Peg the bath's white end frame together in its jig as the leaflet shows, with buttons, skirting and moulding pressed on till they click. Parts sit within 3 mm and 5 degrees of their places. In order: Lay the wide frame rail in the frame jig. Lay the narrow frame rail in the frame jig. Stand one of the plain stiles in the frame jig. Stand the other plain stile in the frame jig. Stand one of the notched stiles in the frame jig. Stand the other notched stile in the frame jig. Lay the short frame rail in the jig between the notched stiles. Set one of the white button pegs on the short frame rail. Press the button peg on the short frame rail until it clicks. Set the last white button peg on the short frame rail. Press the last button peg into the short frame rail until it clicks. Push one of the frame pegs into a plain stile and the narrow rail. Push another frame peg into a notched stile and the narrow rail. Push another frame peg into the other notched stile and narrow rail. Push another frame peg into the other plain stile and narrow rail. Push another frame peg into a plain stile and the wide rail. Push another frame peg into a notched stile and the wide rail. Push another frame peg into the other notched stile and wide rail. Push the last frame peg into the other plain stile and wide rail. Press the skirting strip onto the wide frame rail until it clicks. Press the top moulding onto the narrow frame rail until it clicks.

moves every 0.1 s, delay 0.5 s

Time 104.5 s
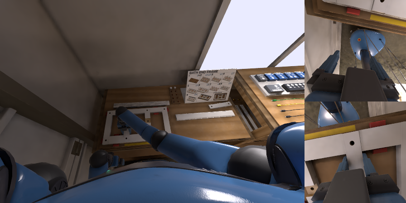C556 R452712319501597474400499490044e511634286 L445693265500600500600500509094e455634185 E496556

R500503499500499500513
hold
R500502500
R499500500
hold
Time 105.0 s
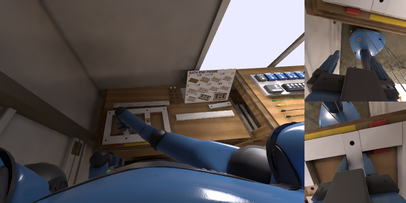C556 R451712319502597474400499490044e510634286 L444693265500600500600500509094e455634186 E496556

hold
R500500500500500500500
hold
hold
R501487501
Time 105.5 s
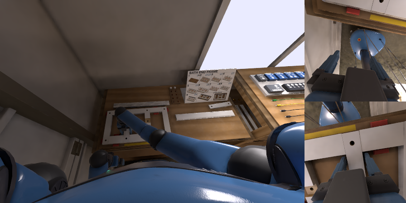C556 R451713319502597475401499490057e510634286 L444693265500600500600500509094e455634185 E496556

R504474502501501500500
R518471506503504500500
R533475510505507500497
R543481513506508500507
R548487515505509500500
R549492516505510499500
R549494517505510499500
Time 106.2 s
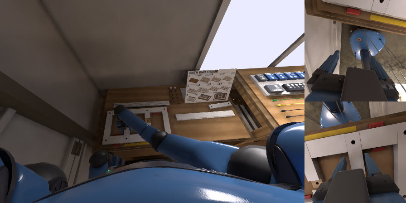C556 R455704320501597477400499492057e515638283 L445693265500600500600500509094e455634185 E496556

R549495517505510499500
R549495517505510498500
R548493517505510498500
R549492517506510498500
R549494517505510498500
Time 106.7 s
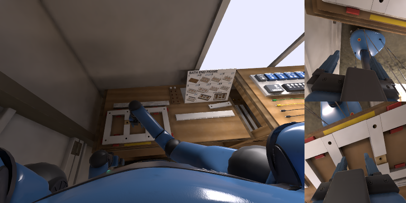C556 R479697329497599487400499510054e532647276 L444693265500600500600500509094e455634185 E496556

R549495517505510498500
R549495516505509498500
R549494515505509498500
R549491515505510498500
R549490515504510497500
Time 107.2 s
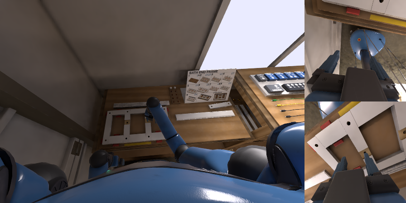C556 R506693338498600497404499528054e544651271 L444693265500600500600500509094e455634186 E496556

R549489516504510497500
R548489516504510497500
R548489515504510496500
R548490515503510496500
R548488515503509497500
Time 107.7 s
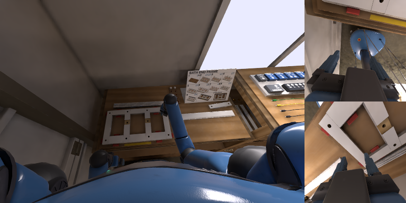C556 R533689347501600506411498545054e550652269 L444693265500600500600500509094e455634186 E496556

R548486515504509496500
R548486515504510496500
R547487515503510496500
R548487515503510496500
R549488516503509496500
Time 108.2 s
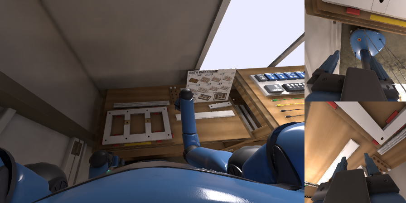C556 R559683356508599512421499561054e555651273 L444693265500600500600500509094e455634185 E496556

R550489515503509495500
R550490514503510495500
R550489514504510496500
R551489514503510495500
R550489515503509495500
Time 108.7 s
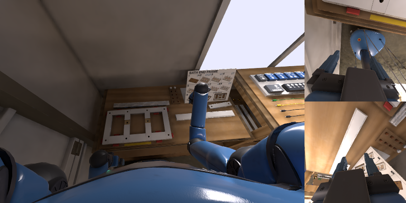C556 R586676365517597516433500575054e561648282 L444693265500600500600500509094e455634185 E496556

R548489516503509495500
R548489516502510495500
R548489516502510495500
R548489516503509495500
R547490515503509495500
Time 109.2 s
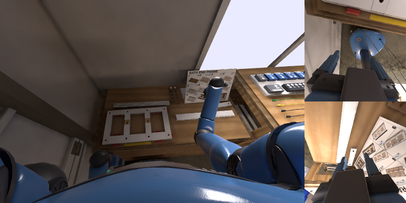C556 R614670373528594517448500586054e571642293 L444693265500600500600500509094e455634185 E496556

R547490513502510495500
R547489512502510495500
R544489511501508495500
R539491509501507496500
R531493508501506496500
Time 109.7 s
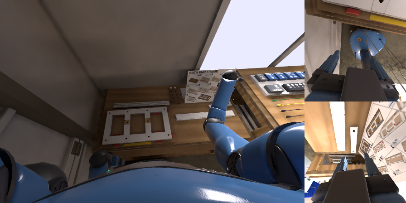C556 R641665381539591515465500594054e582631304 L444693265500600500600500509094e455634185 E496556

R523494506501505497500
R511496504
hold
hold
hold
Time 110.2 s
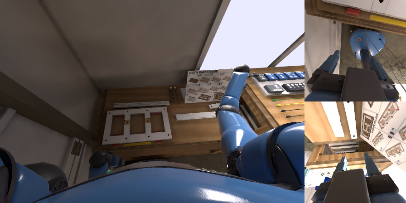C556 R664660387548587509480500598054e594616313 L444693265500600500600500509094e455634185 E496556

hold
R500501500 L500501500
R500505500e500505500 L500505500e500505500
R500511500e500512500 L500511500e500512500
R500516500e500518500 L500517500e500518500
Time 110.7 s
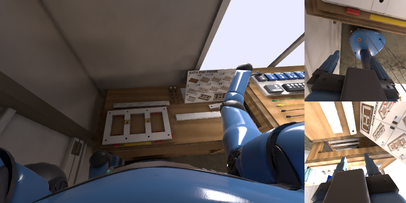C556 R667659388549587509482500598054e595612315 L444693265500600500600500509094e455634185 E496556

R500521500e500520500 L500521500e500520500
R500525500e500520500 L500525500e500520500
R500523500e500520500 L500523500e500520500
R500520500e500520500 L500520500e500520500
R500519500e500520500 L500519500e500520500
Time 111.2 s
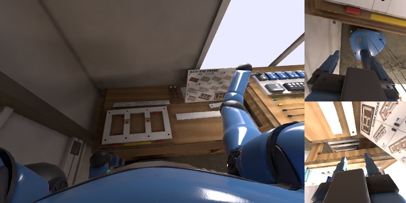C556 R667659388549587509482500598054e595613315 L444693265500600500600500509094e455635186 E496556

R500520500e500520500 L500520499e500520500
R500520500e500521500 L500521500e500520500
R500520500e500521500 L500521500e500520500
R500521500e500521500 L500520500e500520500
R500521500e500521500 L500520500e500520500
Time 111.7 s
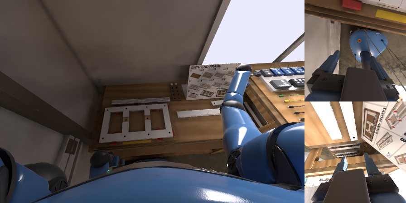C556 R667660388549587509482500598054e595613315 L444694265500600500600500509094e455635186 E496556

R500519500e500521500 L500520500e500520500
R500518500e500521500 L500519500e500520500
R500519500e500521500 L500519500e500520500
R500521500e500521500 L500520500e500520500
R500520500e500521500 L500520500e500520500
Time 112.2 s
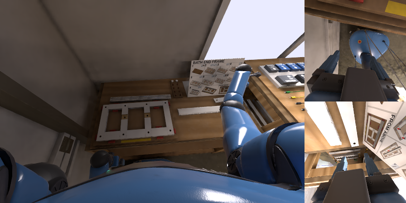C556 R667661388549587509482500598054e595613315 L444695265500600500600500509094e455634185 E496556

R500518500e500521500 L500519500e501520500
R500515500e500521500 L500516500e501520500
R500511499e500517500 L500511499e500516500
hold
hold
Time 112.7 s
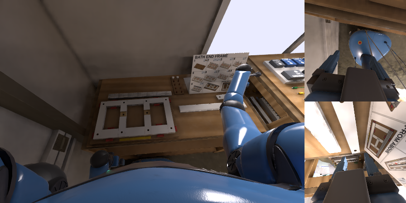C556 R667661388549587509482500598054e595612315 L444694265500600500600500509094e454635185 E496556

R500500500
hold
hold
R501510501
R502519501
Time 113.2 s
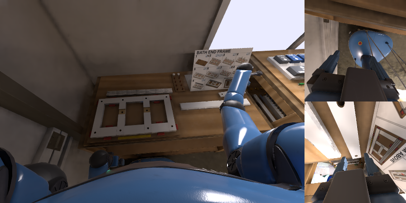C556 R667659388549587509482500598054e595612315 L444693265500600500600500509094e454634185 E496556

R501521500
R500519500
R499515499
R499509499500499500460
R500505500500499500460
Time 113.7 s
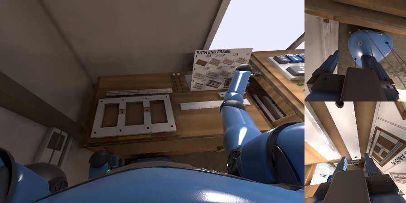C556 R667663388549587509482500598054e596612315 L444693265500600500600500509094e455634185 E496556

R500503500500500500460
R500501500500500500460
R500501500500500500460
hold
hold
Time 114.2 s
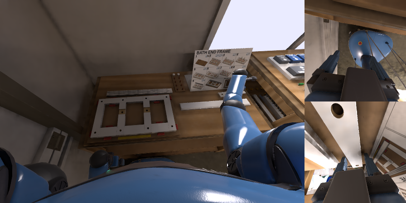C556 R667670388549587509481500598052e596612315 L444693265500600500600500509094e454634185 E496556

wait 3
R499487500
R497472501
R487462505501501500500
R476459509500502500500 L499500500
R467460511499503500500
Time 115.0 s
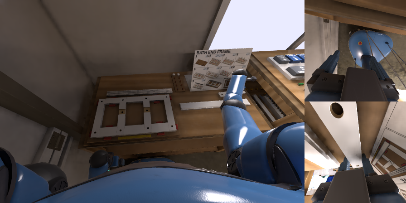C556 R667670388549587509481500598039e596611316 L445693265500600500600500509094e455634185 E496556

R463463512500504500500
R461466514500504500500
R461467516499504500500
R460466516500505500500
R460467514500505500500
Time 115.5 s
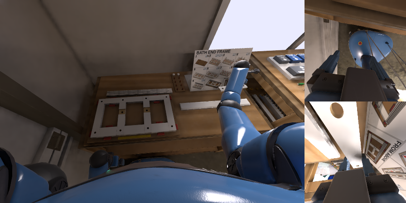C556 R658651391549587508484500599039e591613317 L444693265500600500600500509094e455634186 E496556

R460468514500505500500
R460469514500505500500
R460470513500504501500
R459469513500505501500
R457471514499506500500
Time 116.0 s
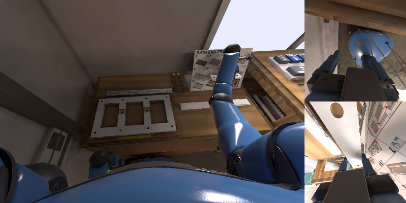C556 R636633399550586504492500600039e581608325 L444693265500600500600500509094e455634185 E496556

R455474515499506500500
R454478514499506500500 L500500500
R453482512499507500500
R451487510500509500500
R450492507500510500500
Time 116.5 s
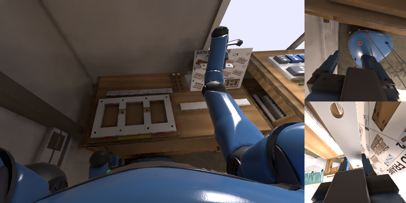C556 R613617407550586499502500600039e570595334 L444693265500600500600500509094e455634185 E496556

R449502502500510500500
R448511497501510501500
R453523493501510501500
R461532491501510500500
R468539489501511500500
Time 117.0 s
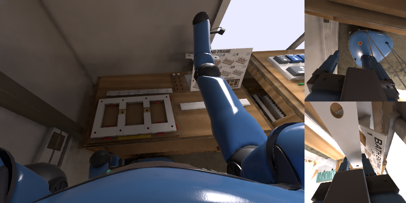C556 R587609412550586490517501599039e556576340 L444693265500600500600500509094e455634185 E496556

R474543486502512501500
R479546484502513501500
R485547482501514501500
R486543481501516501500
R486538481501518501500
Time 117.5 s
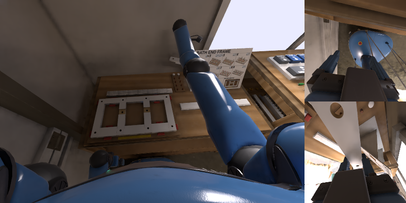C556 R563622408547586482536500593039e544576340 L444693265500600500600500509094e455634185 E496556

R486531483501518502500
R487523486502517502500
R492513492501511501500
hold
hold
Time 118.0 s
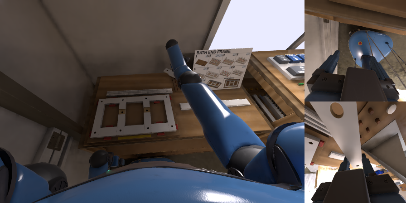C556 R553647399540587471562498579039e542590336 L444693265500600500600500509094e455634185 E496556

hold
R493505495501508500500
R485510491502516501500
R481510492502518502500
R480506494502518502500
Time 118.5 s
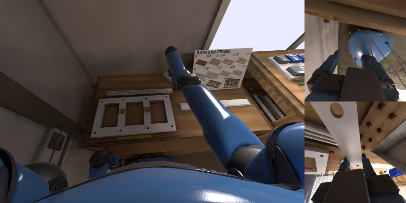C556 R550653395533588466574498567039e542591336 L444693265500600500600500509094e455634185 E496556

R479501495502518502500
R479499496502519503500
R478497498501519503500
R477497498500518502500
R475496498500518502500
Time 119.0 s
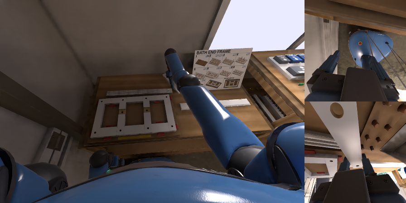C556 R542657391522590462589498546039e542592336 L444693265500600500600500509094e455634185 E496556

R474497496500519502500
R473498496499518502500
R472499495498518502500
R470498495498518501500
R469501494497518501500
